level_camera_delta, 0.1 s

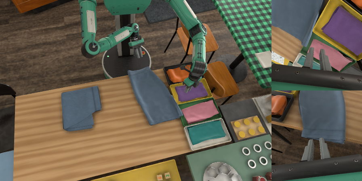R 71 1186 824, 28 70 -66, -82 -18 -54, 16. L 381 1102 503, -5 97 -24, 82 18 55, 16. Base. Camera 1293, 3 91 41, 100 -3 0

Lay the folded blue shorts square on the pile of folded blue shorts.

R498500500500500500500 L498499500500500500500 B500500500
